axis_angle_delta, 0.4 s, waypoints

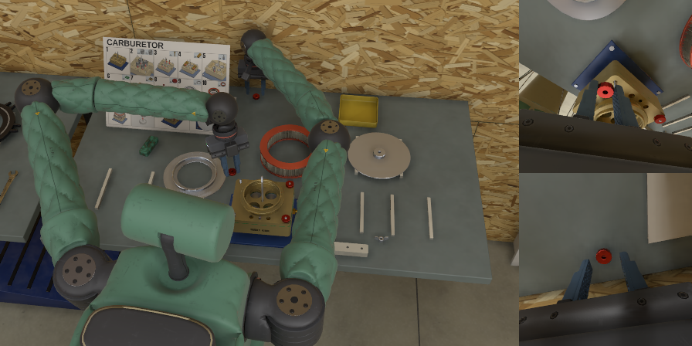R 1025 56 34, 0 0 -100, -10 100 0, 42. L 559 22 147, -19 -12 -98, 56 -83 -1, 23. Base. Camera -575 -334 1512, 63 15 -76, 21 -98 -2

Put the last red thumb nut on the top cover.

right position: 0.0 0.1 0.0
left position: 0.4 -0.9 -0.6; rotation: -0.45 -0.21 0.87 0.7; gripper: 1.4
